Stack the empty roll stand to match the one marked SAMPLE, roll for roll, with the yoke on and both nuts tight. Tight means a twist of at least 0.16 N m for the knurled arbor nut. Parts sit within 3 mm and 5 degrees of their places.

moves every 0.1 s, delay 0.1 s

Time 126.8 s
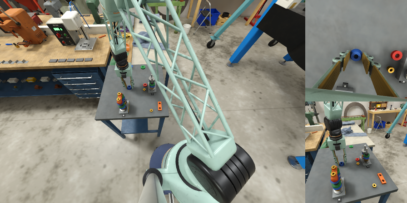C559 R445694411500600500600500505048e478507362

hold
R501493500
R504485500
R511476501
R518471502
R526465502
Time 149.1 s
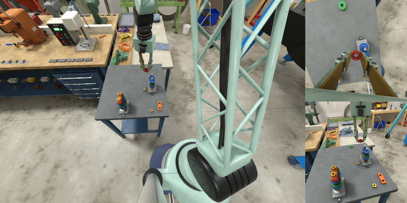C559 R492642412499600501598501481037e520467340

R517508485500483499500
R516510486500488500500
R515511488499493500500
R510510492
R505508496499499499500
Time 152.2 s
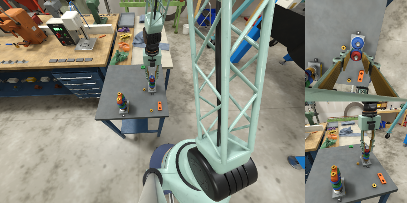C559 R501660404500600500600500504047e520473349

R499478504
R497476511
R493476523
R490479534
R487487543
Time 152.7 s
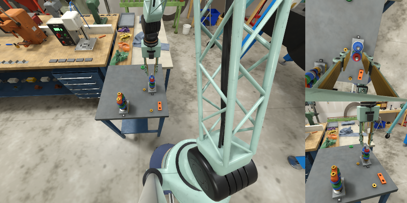C559 R499648411500600501600500504047e522469343

R485496546
R484507546
R484515546
R485521545
R486525544
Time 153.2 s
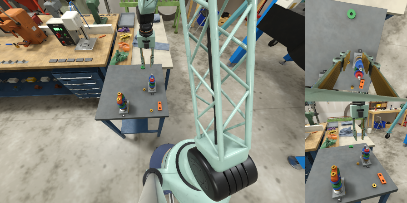C559 R490650438501600498600499504047e517483359

R486527543
R486528543
R486529542
R486529542
R486529542
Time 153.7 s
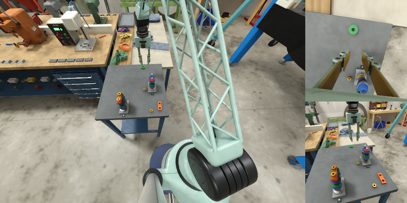C559 R483663459501600498600499504047e512500374

R486528541
R488527537
R490526532503500501519
R492524525
R494521518
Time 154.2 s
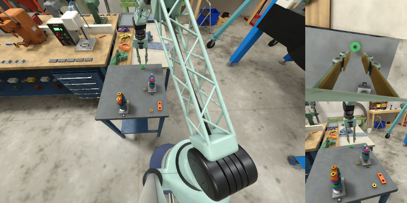C559 R477678480501600498600499504048e507527389

R497516510
R499511505
R499505502
hold
hold
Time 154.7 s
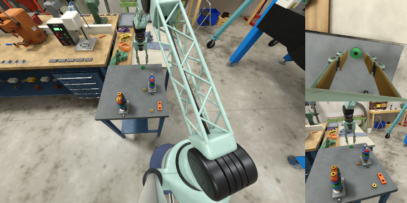C559 R476683483500600500600500504066e506532391

hold
R500509499
R499518499
R499522500
R500519499
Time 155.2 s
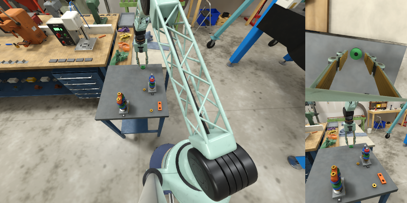C559 R475688483500600500600500504066e506533392

R500513499
R500509500
R500505500
hold
R500500500
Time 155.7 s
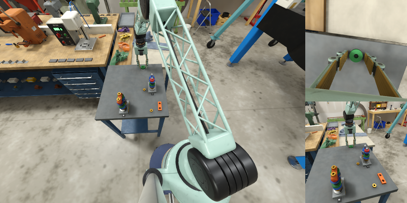C559 R475694483500600500600500504066e505537394

hold
R500501500500500500476
hold
hold
hold
hold
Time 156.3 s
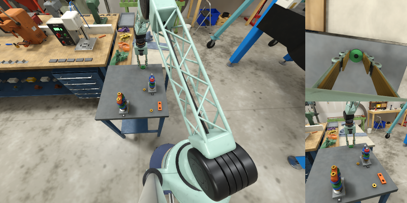C559 R475694483500600500600500504051e505538394

hold
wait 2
R500493498
R502485495
R505477487
R508475478
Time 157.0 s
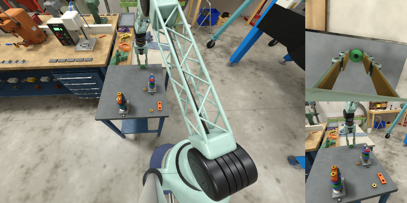C559 R476690481500600501600500504051e506534392

R512473470
R514471465
R515469462
R515470461
R515471461
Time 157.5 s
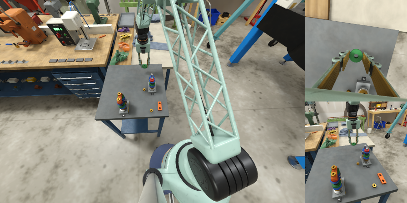C559 R483674463499600503600501504051e510511381

R515471462
R515471462
R515471461
R515470461
R515470462
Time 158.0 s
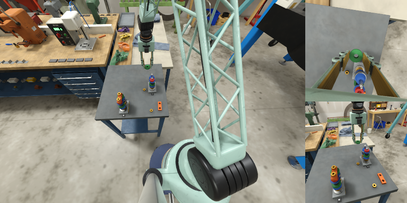C559 R491658441499600503600501504051e516489365

R515472462
R514475463
R512481466
R511489470
R509500478
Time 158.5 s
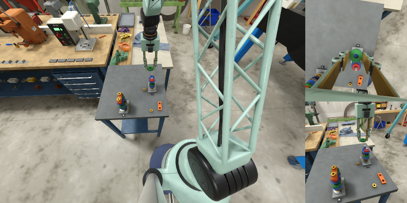C559 R498645421499600502600501504051e522472347

R507507485
R503511493
R501509497
R500505500
hold
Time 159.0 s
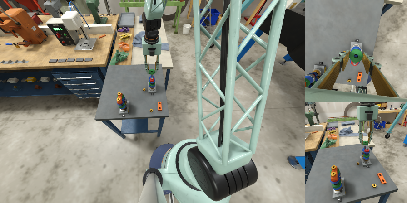C559 R500649415500600500600500504051e523471346

hold
R500502500
R500505500
R500508500
R500509500
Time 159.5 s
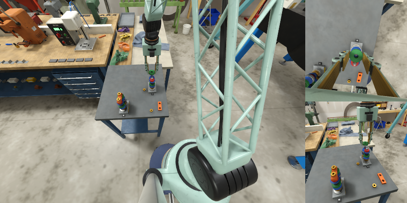C559 R500650415500600500600500504051e522471347

R500509500
R500510500
R500511500
R500512500
R500512500
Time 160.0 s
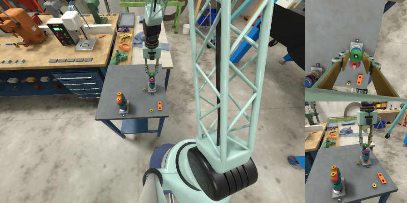C559 R500656415500600500600500504051e521474350

R500512500
R500508500
R500503500500500500514
R500500500500500500510
hold
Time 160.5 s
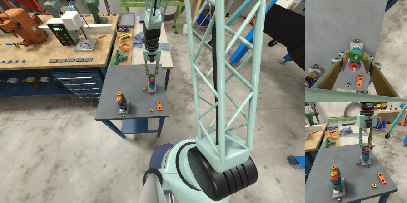C559 R500660415500600500600500504057e520477353

R500500500
hold
hold
R500492500
R500483499
R502475494
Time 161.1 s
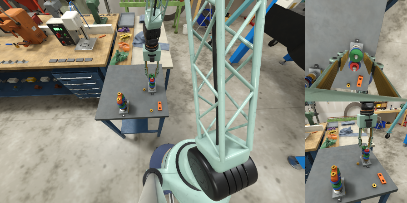C559 R500659415500600500600500504061e521476352

R504473487
R507474478
R510479469500501500500
R511493463
R512507459499501500500
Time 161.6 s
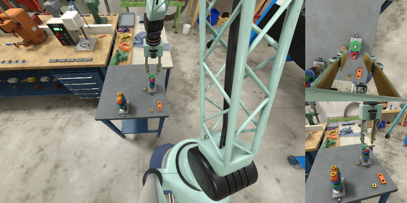C559 R504645404499600502600500503061e525463337

R513520458498502499500
R513527458
R512532460498501500500
R512535461
R512535462499501500500
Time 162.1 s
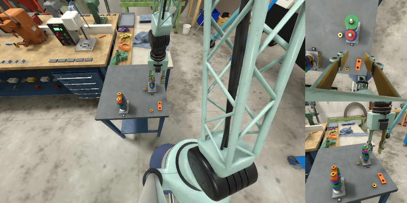C559 R510657383500600501600500501061e525464337

R511534463499502499500
R510532466
R509530470499501500500
R507526477
R505522484499500500483
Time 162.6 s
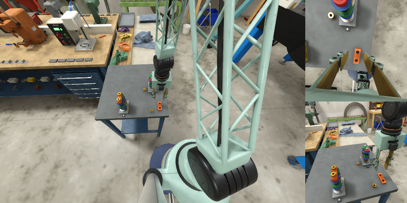C559 R516675364500600501600500499061e521473349

R502517491
R501511495
R501505498
hold
hold
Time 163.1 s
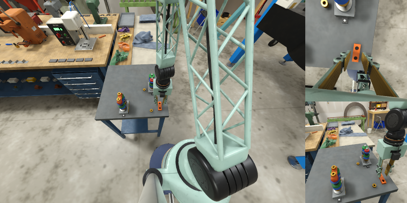C559 R517684359500600501600500499044e518481357

hold
hold
hold
R500509500
R500517500
R500520500
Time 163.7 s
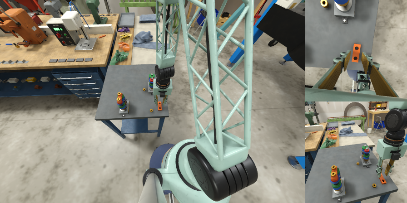C559 R517686359500600500600500499044e517485361

R500517499
R500513499
R499509500
R500505500
hold
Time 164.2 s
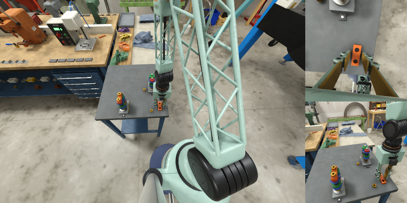C559 R517693358500600500600500499044e515491367

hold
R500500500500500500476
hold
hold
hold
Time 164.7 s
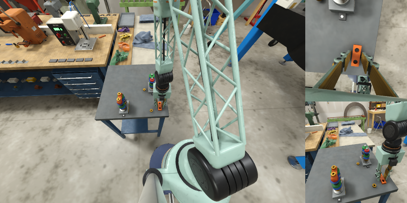C559 R517694359500600500600500499036e515492367

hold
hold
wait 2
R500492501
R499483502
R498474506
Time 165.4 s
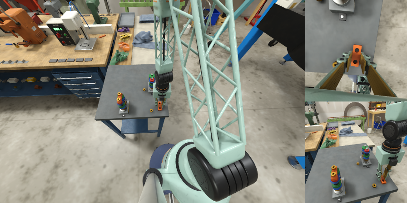C559 R517693359500600500600500499030e515490366

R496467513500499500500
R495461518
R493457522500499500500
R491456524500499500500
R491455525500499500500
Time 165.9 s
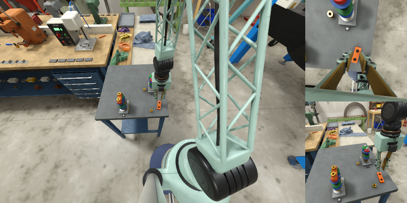C559 R514671368500600501600500500020e522469344

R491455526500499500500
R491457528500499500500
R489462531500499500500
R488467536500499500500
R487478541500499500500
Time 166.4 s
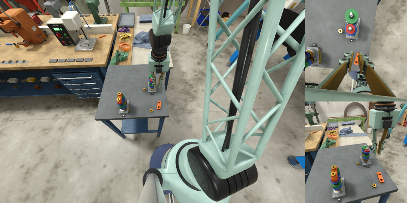C559 R510650382500600501600500502020e526460331

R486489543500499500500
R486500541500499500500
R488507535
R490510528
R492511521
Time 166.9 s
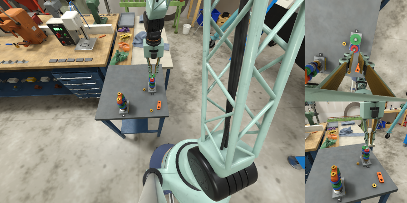C559 R502645404501600498600499504020e524466340

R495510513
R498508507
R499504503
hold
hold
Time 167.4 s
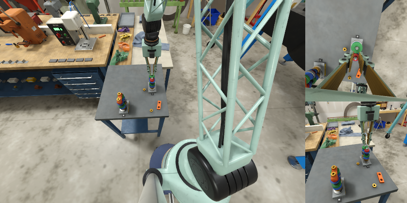C559 R501648410500600499600500504020e522469344

hold
R503497493500500500524
R505494484
R508494473501501500500
R511499465500503500500
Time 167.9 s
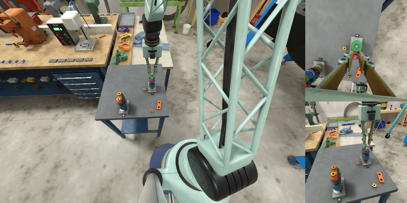C559 R502647405500600500600500504036e524465339

R513510459499504500500
R514521457499505500500
R513530458499505500500
R513534461499505500500
R512537463499505500500
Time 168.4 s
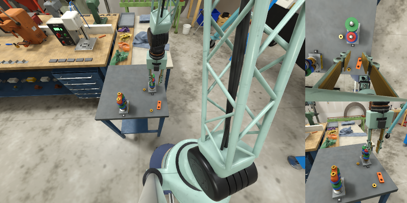C559 R508655384500600501600500496044e524463336

R511538464499505500500
R510536467499505499500
R509532472499505499500
R506528479
R505523485499501500500
